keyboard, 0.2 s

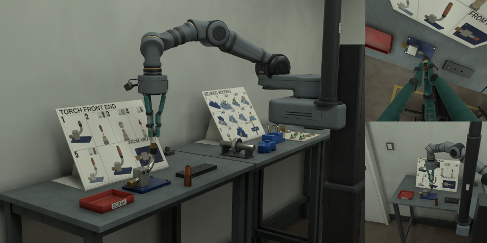R -101 273 1550, 0 100 0, -45 0 89, 13. Base. Camera 1306, 0 15 99, 100 0 0

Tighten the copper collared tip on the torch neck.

> e1 x13
